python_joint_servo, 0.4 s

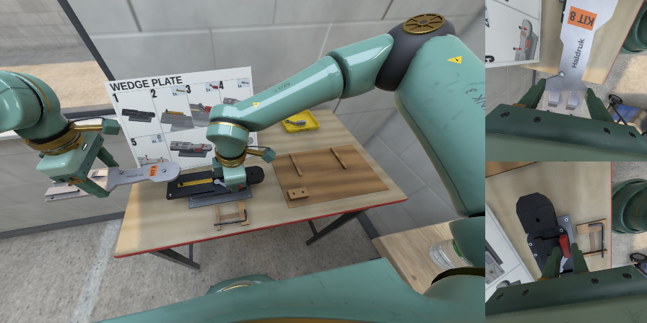R joints 111 15 -112 112 -108 81 -21, 388 -29 73, 0 0 -100, -100 -2 0, 22. L joints 103 63 -91 121 129 -111 5, 417 278 142, 0 0 -100, -100 -2 0, 74. Torso joints 312. Base. Head -10 52. Camera 151 -13 480, 61 -11 -79, -17 -98 0
right.servo_j([1.932, 0.267, -1.961, 1.955, -1.890, 1.407, -0.361])
right.gripper.move(0.022)
left.servo_j([1.793, 1.095, -1.597, 2.104, 2.258, -1.943, 0.087])
left.gripper.move(0.074)
torso.move(0.312)
base.move(0.000, 0.000, 0.000)
head.move(-0.174, 0.907)

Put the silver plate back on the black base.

right.servo_j([1.962, 0.282, -1.946, 1.967, -1.864, 1.424, -0.409])
left.servo_j([1.795, 1.088, -1.597, 2.105, 2.260, -1.943, 0.094])
left.gripper.move(0.064)
head.move(-0.172, 0.904)
